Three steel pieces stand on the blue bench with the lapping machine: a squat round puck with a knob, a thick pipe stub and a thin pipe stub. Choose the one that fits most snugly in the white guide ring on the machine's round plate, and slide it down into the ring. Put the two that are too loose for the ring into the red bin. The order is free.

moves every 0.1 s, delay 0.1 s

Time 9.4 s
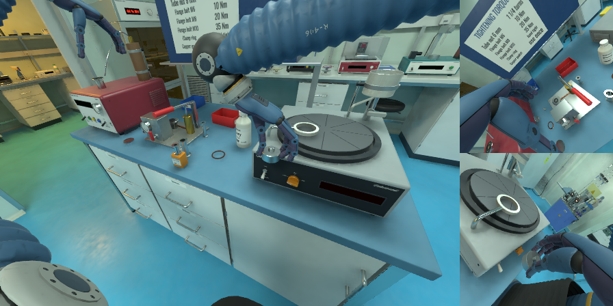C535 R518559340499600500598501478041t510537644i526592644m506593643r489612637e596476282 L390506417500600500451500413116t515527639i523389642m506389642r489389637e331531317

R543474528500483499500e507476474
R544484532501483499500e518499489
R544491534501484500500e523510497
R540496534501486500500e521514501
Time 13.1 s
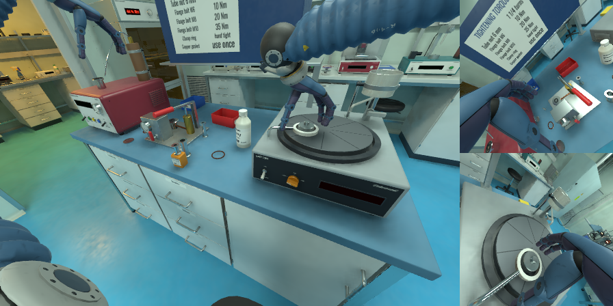C535 R549560367500600500598500518116t512482641i523617641m506617643r489612637e610479276 L391507416500600501454501411116t515525639i523392642m506391642r489390637e330535318

R501475496 L531529488505484501500t500490501i500510500m500511500r500511500
R499472494e493489494 L533531487505482501500t500491503i500510500m500511500r500511500
R496470490 L532530488505482501500t500492501i500510500m500511500r500511500
R492468485 L530527489505482501500t500495499i500505500m500505500r500505500
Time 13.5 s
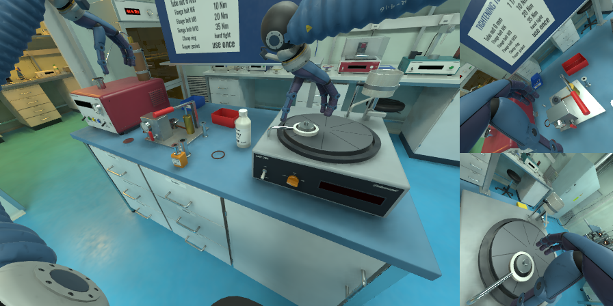C535 R548550366500600500598500518116t512481641i523617641m506617643r489612637e609474271 L404520412498600507475506403094t515514643i523405642m506405642r490404637e330547320

R490470480 L528525489505482501500t500494498i500505500m500504500r500504500
R489473479 L528525489505481501500t499498501i500501500m500501500
R490478481 L528526490505481501500t500493504i500508500m500505500
R492483484 L528526490505482502500t500504500i500501500m500501500
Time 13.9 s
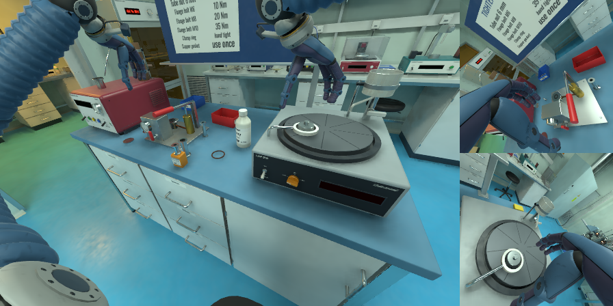C535 R544538358500600500598500518116t512481641i523617641m506617643r489612637e608469267 L415531408494599514503514401085t515510644i523410642m506410642r490410637e331545321

R495488488 L528526490505482501500t500501498
R497491492 L528525490506481501500t500497500i500501500m500501500
R499493495 L528525490506481501500t500481503i499510499m500506499e512452503
R500496496 L527526490505482501500t500499498i500499500m500499500
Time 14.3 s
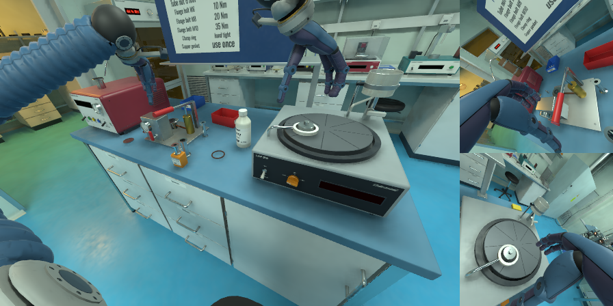C535 R541534355500600500598500518116t512481641i523617641m506617643r489612637e608467265 L426543405487597519529522407079t515506644i523413642m506412642r490410637e334527320

L527528491505482501500t500502498i500499500m500499500
L526531492505482501500t500508496i501493500m500496500
R500498499 L524535494505481501500i500497500m500499500e541446519
Re495499503 L520539497505481500500e550439518
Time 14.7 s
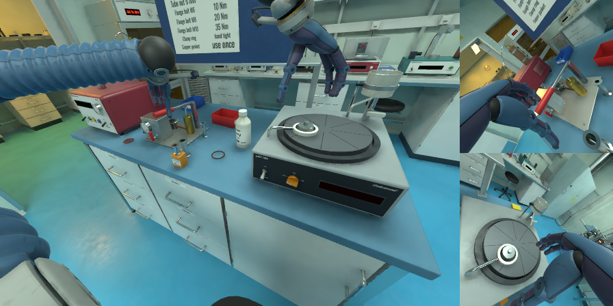C535 R541534354500600500598500518116t512481641i523617641m506617643r489612637e607467265 L437557402480595522552529420078t515506642i523413642m506412642r490410637e347504326

L516541499505482500500e559436517
L511537499505484501500t500501500e557451519
L508531499504488501500e542479522
L505520501502493500500e523497518
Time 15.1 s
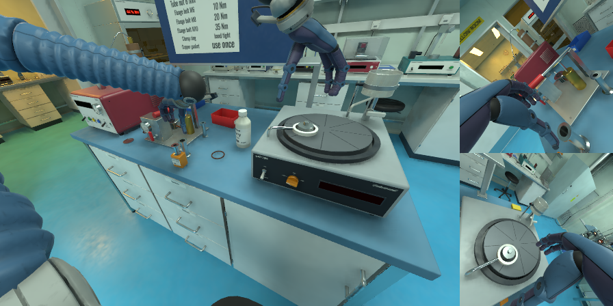C535 R541534354500600500598500518116t512481641i523617641m506617643r489612637e606466265 L442574401473593523569536437079t515506642i523411642m506411642r490410637e369484333

L501507500
hold
hold
hold
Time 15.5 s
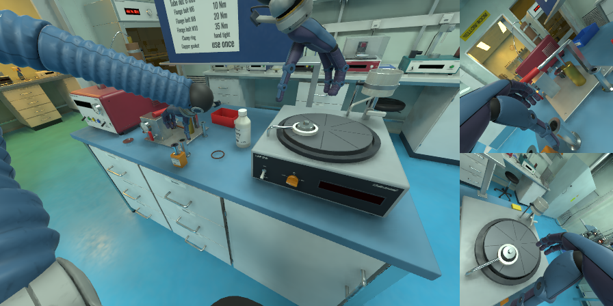C535 R541534354500600500598500518116t512481641i523617641m506617643r489612637e606466264 L443578402472593523572536441080t515506642i523411642m506411642r490410637e371484335

L502498499
hold
hold
hold
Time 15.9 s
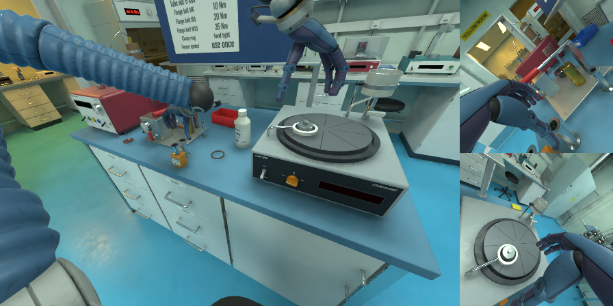C535 R541534354500600500598500518116t512481641i523617641m506617643r489612637e606466264 L443578402472593523572536441080t515506642i523411642m506411642r490410637e371484335

L500497498
L500496497
R500498499 L500496497
hold
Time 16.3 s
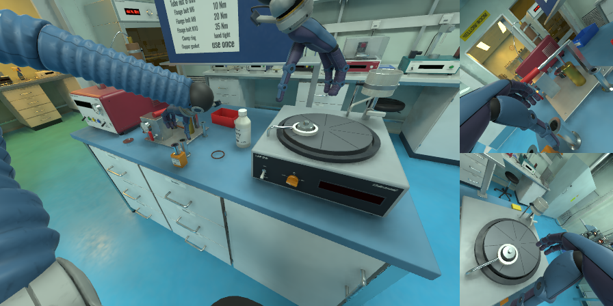C535 R541534354500600500598500518116t512481641i523617641m506617643r489612637e606466264 L443577401472593523572536440080t515506642i523411642m506411642r490410637e370484335

L500498499500499500500
hold
hold
L501506498t500497500i500504500m500504500r500504500
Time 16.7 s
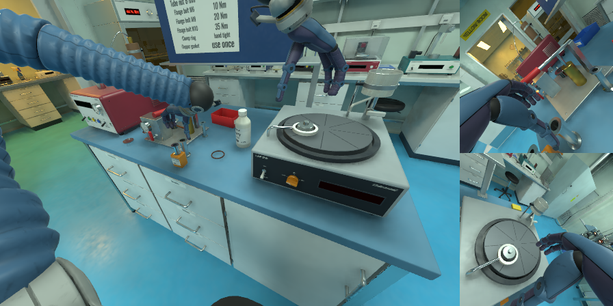C535 R540534354500600500598500518116t512481641i523617641m506617643r489612637e606466265 L443577401472593522572536441080t515506642i523411642m506411642r490410637e370484335

L501519498t500496501i500505500m500505500r500505500
L500529498t500496501i500505500m500505500r500505500
L500532499t500495501m500501500r500503500
L500528498t500484503i500508499m500504499
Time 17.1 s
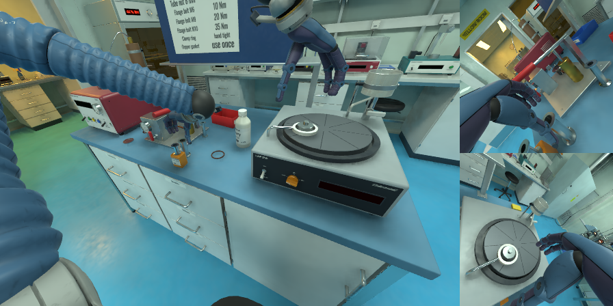C535 R540534354500600500598500518116t512481641i523617641m506617643r489612637e606466265 L443587401472593522572536441071t515502642i523416642m506416642r490415637e373487340

L501521498t500499500i500501500m500501500
L501511498
hold
hold
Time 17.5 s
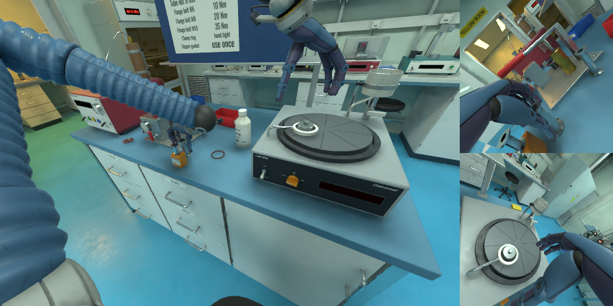C535 R540534354500600500598500518116t512481641i523617641m506617643r489612637e606466264 L443595401472593522572536441066t515499643i523418642m506418642r490416637e375489343

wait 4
L501498499
hold
hold
hold
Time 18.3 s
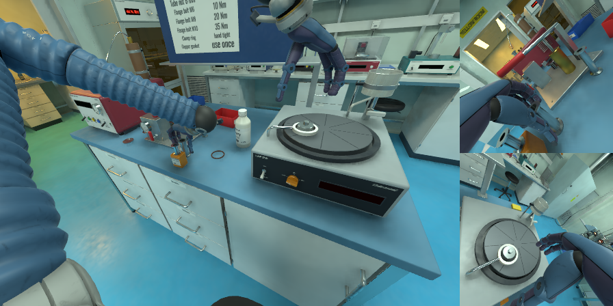C535 R540534354500600500598500518116t512481641i523617641m506617643r489612637e606466265 L443595401472593522572536441068t515500643i523417642m506418642r490416637e375489343

Lt500496500i500504500m500504500r500504500
Lt500495501i500505500m500505500r500505500
Lt500495501i500505500m500505500r500505500
Lt500495501i500505500m500505500r500505500
Li500505500m500505500r500505500
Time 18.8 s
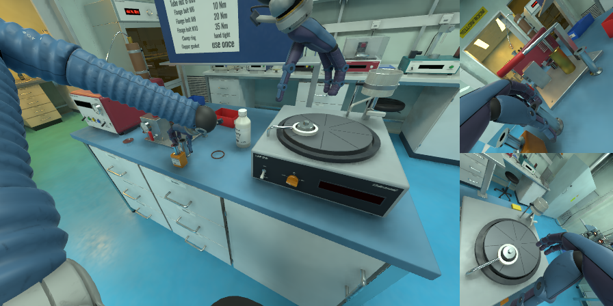C535 R540534354500600500598500518116t512481641i523617641m506617643r489612637e606466265 L443595401472593522572536441056t515495644i523423642m506423642r490422637e375489343

Lt500496500i500505500m500505500r500505500
Lt500496500i500505500m500505500r500505500
Lt500496500i500505500m500505500r500505500
Lt500495500i500505500m500505500r500505500
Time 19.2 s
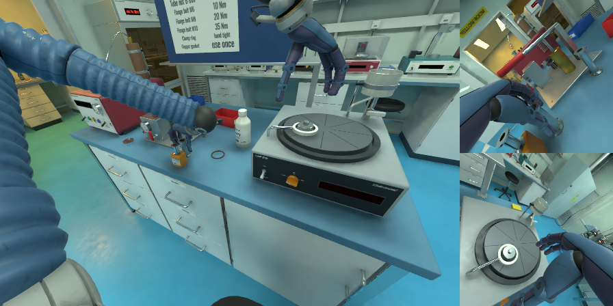C535 R540534354500600500598500518116t512481641i523617641m506617643r489612637e606466265 L443595401472593522572536441044t515489644i523430642m506430642r490428637e375489343

Lt500495500i500505500m500505500r500505500
Lt500499500i500505500m500501500r500505500
Lt500492501i500504499m500503499r500505500
Lt501475501i499512496m500507497
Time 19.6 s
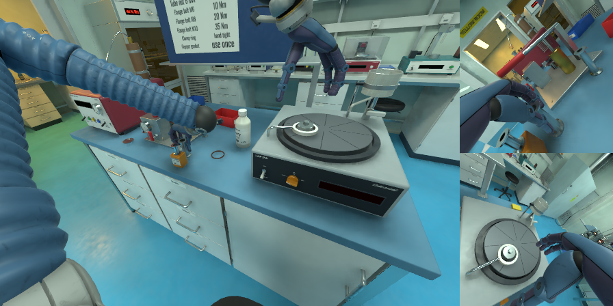C535 R540534354500600500598500518116t512481641i523617641m506617643r489612637e606466265 L443595401472593522572536441038t515486644i523434643m506432642r490435637e375489343

Lt502457497i498519492m500512495
Lt502457495i497522491m500514494
Lt503458495i497524491m500518494r500502500
Li496525491m500520493r500503500
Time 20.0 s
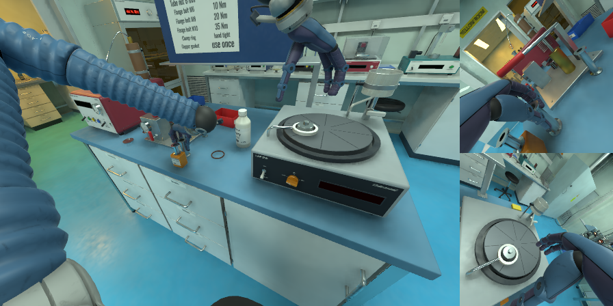C535 R540534354500600500598500518116t512481641i523617641m506617643r489612637e606466264 L443595401472593522572536441030t513478645i524435642m506430642r490436638e375489343

Lt505460495
Lt506460495
L501495499
L502483500
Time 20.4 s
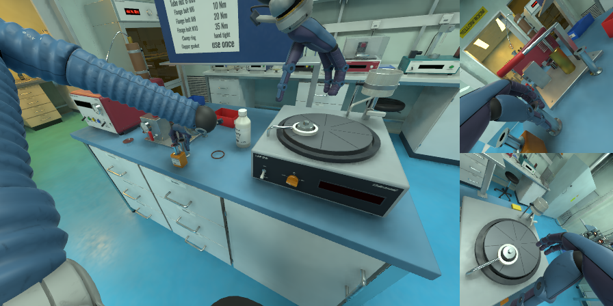C535 R540534354500600500598500518116t512481641i523617641m506617643r489612637e606466264 L443595401472593522572536441029t514477646i524436642m506431642r489438638e375489343

L506471503500501500500
L517470514500504500500
L529476525500507500500
L537482532500511500500
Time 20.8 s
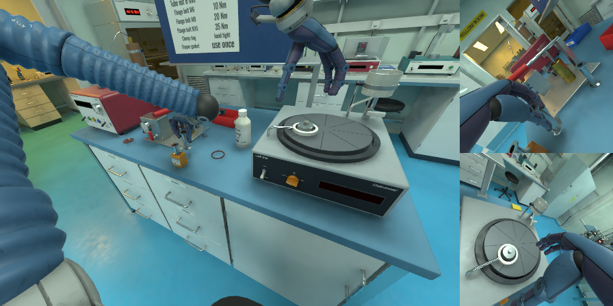C535 R541534354500600500598500518116t512481641i523617641m506617643r489612637e606466265 L450584407473593524569536437029t514477646i524436642m506431642r489439638e379485342

L539485535501513500500
L537486537501514500500
L534486539501515499500
R500498497 L531487541501516499500
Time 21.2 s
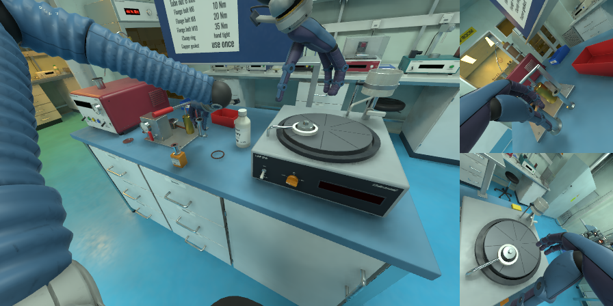C535 R540534354500600500598500518116t512481641i523617641m506617643r489612637e606466264 L466579423478593528556536425029t514477646i524436642m506431642r489439638e388482346

L529490543501517499500t506460494e508515516
L527492545501517500500e503523519
L523493548501516499500e504521517
L518494550501515499500
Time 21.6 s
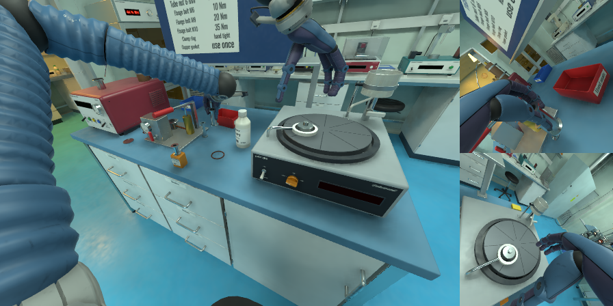C535 R540534354500600500598500518116t512481641i523617641m506617643r489612637e606466265 L478577443485594532537535414029t516478646i524436642m506431642r490439638e392488352

L514494551501515499500
L512494551501514499500
L510494552501512499500
L510495550501508500500
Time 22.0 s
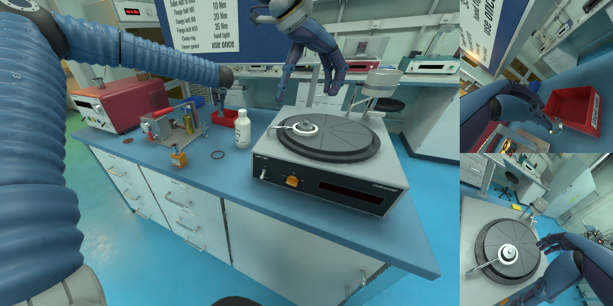C535 R540534354500600500598500518116t512481641i523617641m506617643r489612637e606466264 L484575465492594534520535408029t516478646i524436642m505431642r490439638e397492357

L510497544e521521520
L508502532502501499500e513527519
L503506520e508522514
L500503509e505512508
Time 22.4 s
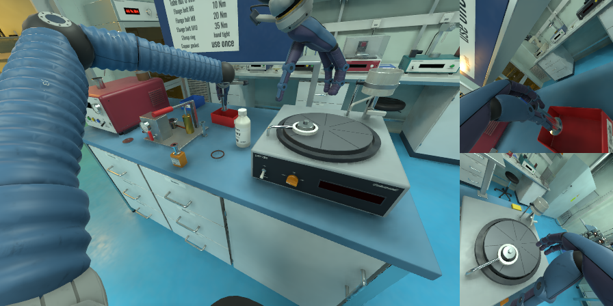C535 R540533354500600500598500518116t512481641i523617641m506617643r489612637e606466264 L487576479493594534517535408029t516478646i524436642m505431642r490439638e402499362

L500497501
hold
Lt503460494i496522491
hold
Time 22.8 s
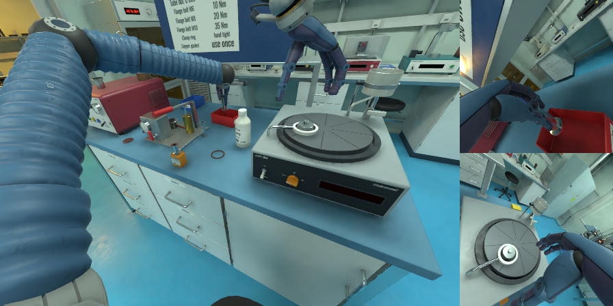C535 R540533354500600500598500518116t512481641i523617641m506617643r489612637e606466264 L487576480494593535517536408029t516478646i523436642m505431642r490439638e402500363

hold
hold
L500497498
hold
L500497498
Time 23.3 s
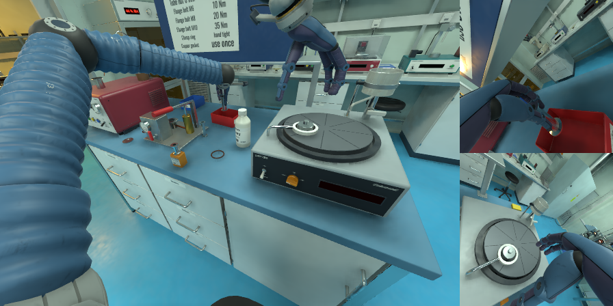C535 R540533354500600500598500518116t512481641i523617641m506617643r489612637e606466264 L487576480494593535517536408029t515478646i523436642m505431643r489439638e402500363

L500497498
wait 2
L494504502
L488511506
L490521505
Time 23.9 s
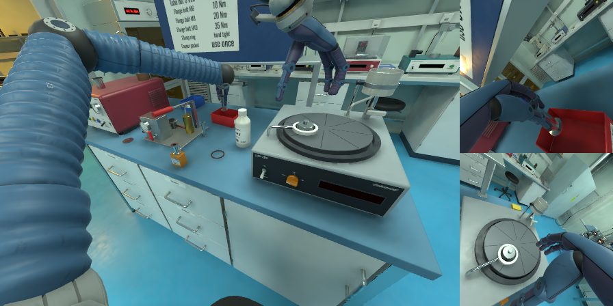C535 R540533354500600500598500518116t512481641i523617641m506617643r489612637e606466264 L485578481494593535517536408029t515478646i523436642m505431643r489439638e401501363

L497526501
L501526498
L501521498
L500514499
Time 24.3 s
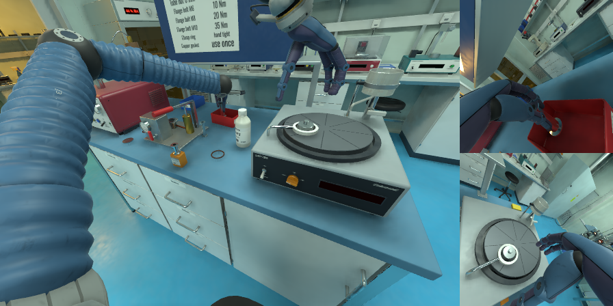C535 R540533354500600500598500518116t512481641i523617641m506617643r489612637e606466264 L484589482494593535517536408029t515478646i523436642m505431643r489439638e402505365

L500510498
L500504498
hold
L500498499
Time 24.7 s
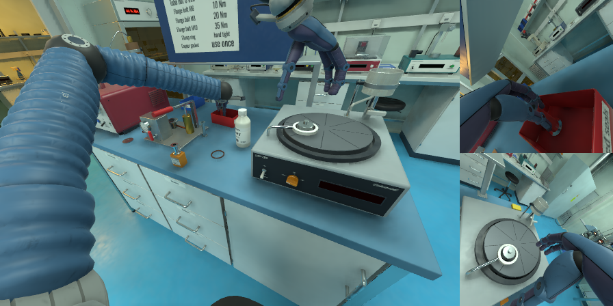C535 R540533354500600500598500518116t512481641i523617641m506617643r489612637e606466264 L484594482494593535517536408029t515478646i523436642m505431643r489439638e402507366

hold
hold
Lt502480499i498511497m500510497r500499500
Lt501500500i500501500m500501500r500501500
L500497499t500501500i500499500m500499500r500499500
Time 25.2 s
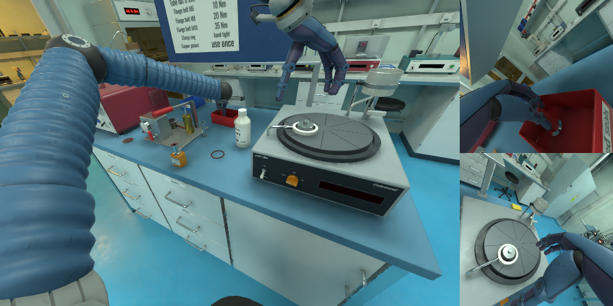C535 R540533354500600500598500518116t512481641i523617641m506617643r489612637e606466264 L484594482494593535517536408031t515478645i523435643m505430643r489438638e402507366

hold
Lt499500500i499500499m500500499r500498500
Lt500501500i499500499m500500499r500498500
Lt500505500i499496499m500496499r500494500
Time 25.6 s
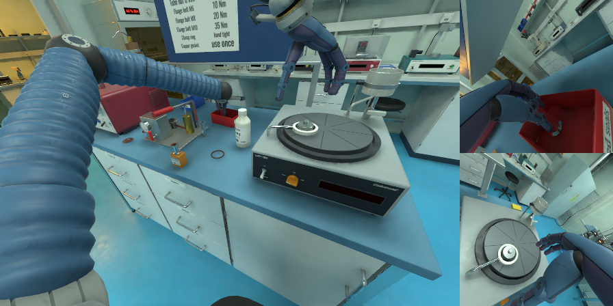C535 R540533354500600500598500518116t512481641i523617641m506617643r489612637e606466264 L484594482494593535517536408035t515481645i523433642m505429643r489437638e402507366

Lt500512499i500491500m501492499r501491499
Lt500517498i500486500m501489500r501483499
Lt500515498i500488500m501490500r500484500
Lt500508498i500494500m500495500r500490500
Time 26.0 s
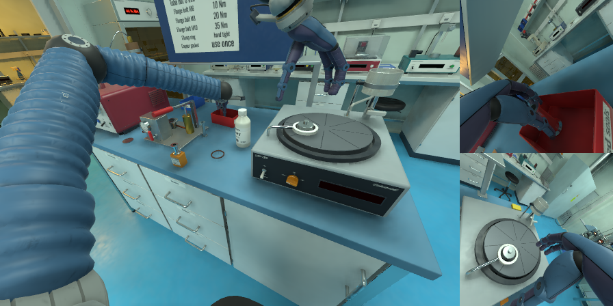C535 R540533354500600500598500518116t512481641i523617641m506617643r489612637e606466264 L484593482494593535517536408063t515497644i523419642m506418642r490420637e402507366

Lm500499500
Lm500502500
hold
L500491499
L500481499
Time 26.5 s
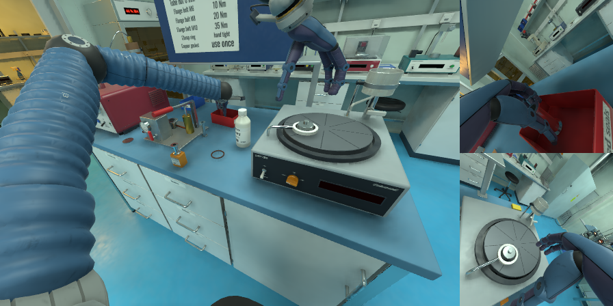C535 R540533354500600500598500518116t512481641i523617641m506617643r489612637e606466264 L484593482494593535517536408066t515499643i523418642m506418642r490417637e402507366

L500470497
L499463495500501500500
L494465485500504500500
L485475470500509500500
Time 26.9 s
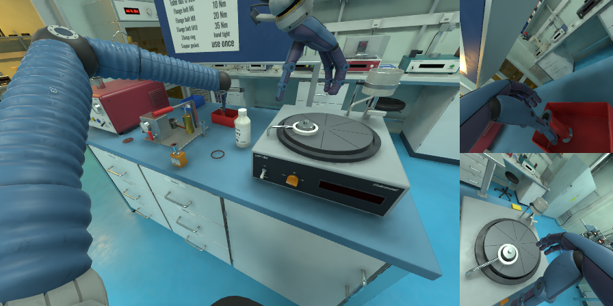C535 R540533354500600500598500518116t512481641i523617641m506617643r489612637e606466264 L483580480495593536515536408066t515499643i523418642m506418642r490417637e397501362

L478485457500514500500
L476490452500517500500
R500498499 L476493451499518500500
L475497452499518500500
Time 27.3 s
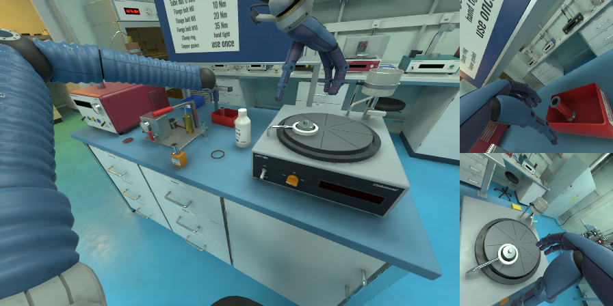C535 R540533354500600500598500518116t512481641i523617641m506617643r489612637e606466264 L473576462503593536494536407066t515499643i523418642m506418642r490417637e372505350

L474500453499517500500
L472502455499516500500
L474502463499513500500
L479502473499509500500
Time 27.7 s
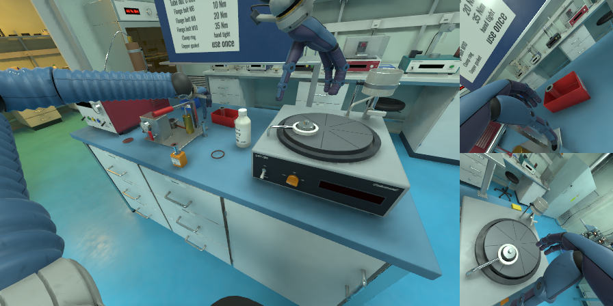C535 R540533354500600500598500518116t512481641i523617641m506617643r489612637e607466264 L462577445510593535473536411066t515499643i523418642m506418642r490417637e348520336

L488501484499506500500
R502499498 L495500492
hold
hold
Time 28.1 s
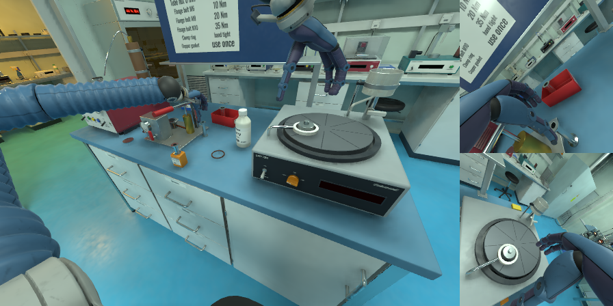C535 R541533354500600500598500518116t512481641i523617641m506617643r489612637e607466264 L459577440512593533469536412066t515499643i523418642m506418642r490417637e343526333

hold
hold
R500498499
L500500499t500498500i500502500m500502500r500502500
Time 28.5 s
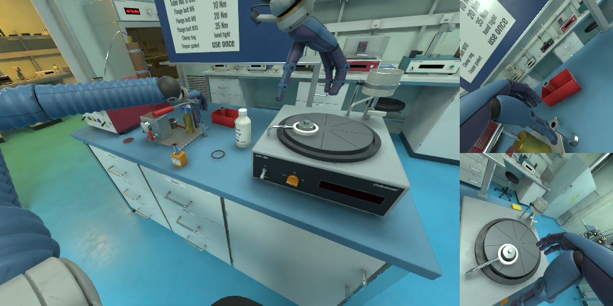C535 R541533354500600500598500518116t512481641i523617641m506617643r489612637e607466264 L459577441512594533469535412066t515499643i523418642m506418642r490417637e343526333

L500510499t500495501i500505500m500505500r500505500
L500522499t500499500i500501500m500501500
L501530498t500489502i500506499m500503499
L502531498501500500500t500499500i500501500m500502500
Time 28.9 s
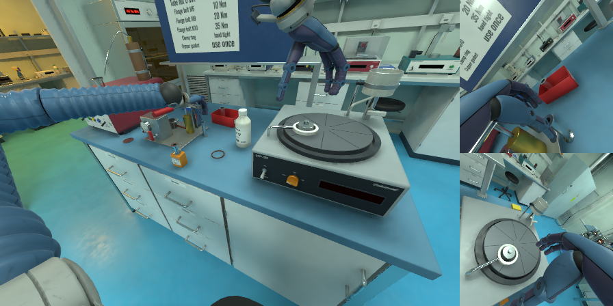C535 R541533354500600500598500518116t512481641i523617641m506617643r489612637e607466264 L459586441512594533469535412059t515495644i523421642m506421642r490422637e343528334

L501524498t500493501i500504500m500503500
L500516498t500504499i500499500
L500507498
Li500499500
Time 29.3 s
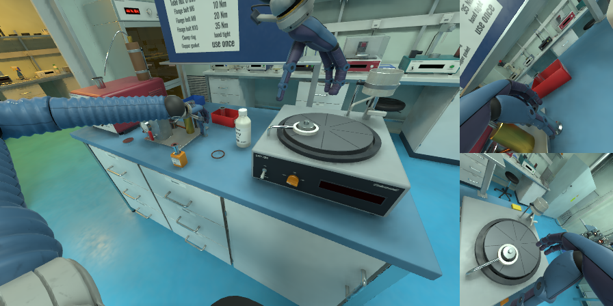C535 R541533354500600500598500518116t512481641i523617641m506617643r489612637e607466264 L459595440512593534469536412054t515493644i523423642m506423642r490422637e343530335

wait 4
L500498499
hold
hold
hold
Lt500496500i500503500m500503500r500503500
Lt500495500i500504500m500505500r500505500
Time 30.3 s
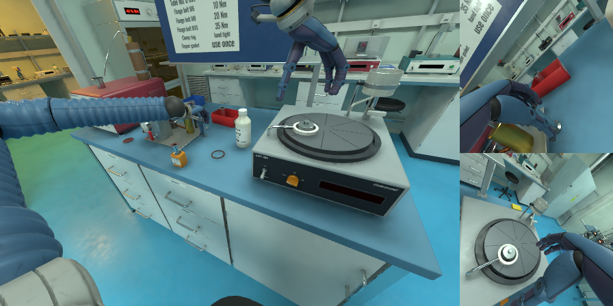C535 R541533354500600500598500518116t512481641i523617641m506617643r489612637e607466264 L459595441512593534469536412056t515494644i523423642m506423642r490422637e343530335

Lt500495500i500504500m500505500
Lt500495500i500504500m500505500r500505500
Lt500495500i500504500m500505500r500505500
Lt499495500i500504500m500505500r500505500
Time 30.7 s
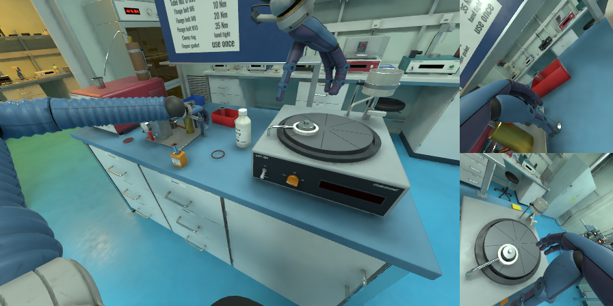C535 R541533354500600500598500518116t512481641i523617641m506617643r489612637e607466264 L459595441512593534469536412041t515486644i523429642m506430642r490428637e343530335

Lt499495500i500504500m500505500r500505500
Lt500495500i500504500m500505500r500505500
Lt500495500i500504500m500505500r500505500
Lt500499500i500504500m501500500r500505500
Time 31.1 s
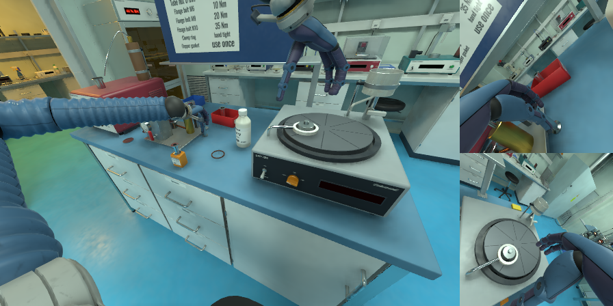C535 R541533354500600500598500518116t512481641i523617641m506617643r489612637e607466264 L459595441512593534469536412030t515480644i523434642m506435642r490435637e343530335

Lt500501500i500504500m500499499r500505500
Li500504500r500505500
Li500504500r499505500
Li500504500r499505500
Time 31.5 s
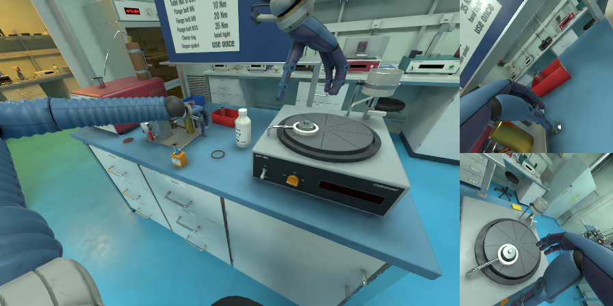C535 R541533354500600500598500518116t512481641i523617641m506617643r489612637e607466264 L459595441512593534469536412028t515480644i523438642m506435642r490441637e343530335

Lt500493500i500502499m500501500r500499500
L501496499t501482500i499506497m500504499
L501486499t501478500i499508497m500505499e502498502
L503475501t501478499i498511496m500507497e503493502
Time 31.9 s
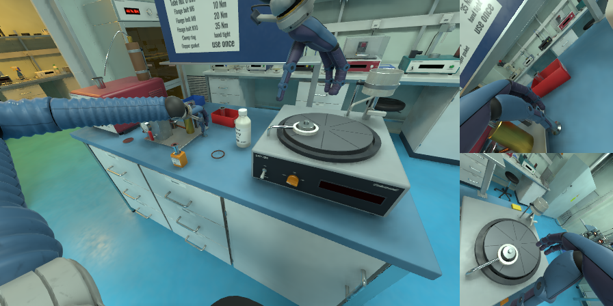C535 R541533354500600500598500518116t512481641i523617641m506617643r489612637e607466264 L459594441512593534469536412023t515475645i523440641m506434642r490442637e343530335

L512468508500501500500t502476498i498514495m500510496e513478508
L522469516500503500500t502473497i498514495m500513495
L531473525500505500500t503469496i498516493m500515494
L535478532500505500500t503464494i497517492m500516493r500501500
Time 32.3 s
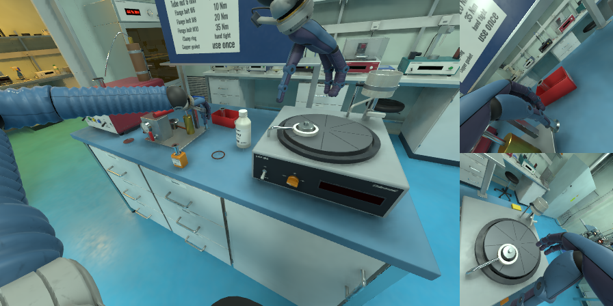C535 R541534354500600500598500518116t512481641i523617641m506617643r489612637e607466264 L466583446513593533466536413018t515471645i523442641m506433642r490441637e352518340

L535482534500506500500t503463493i497518492m500517493
L535484534501506500500t504460492i496521492m500520493r500502500
L535487533501506500500m500520492r500504500
L535490532501505500500
